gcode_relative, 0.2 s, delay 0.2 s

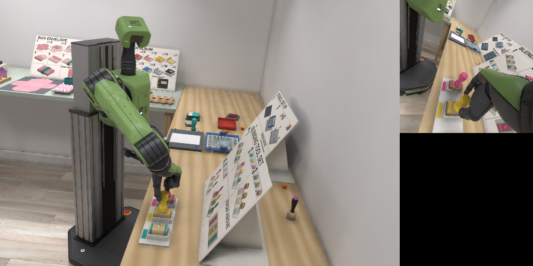R 484 -424 99, -3 0 -100, 4 100 0, 20, tips 13 23 124, 18 70 125, 7 45 70, -11 42 62. Base. Camera 902 -1198 675, -35 85 -39, 90 42 10

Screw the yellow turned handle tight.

G91 G1 X0.0 Y0.0 Z0.0 A0.0 B0.0 C0.0 S1.5
M100 (thumb) 5.4 6.1 0.1
M100 (index) -3.6 -5.8 -0.9
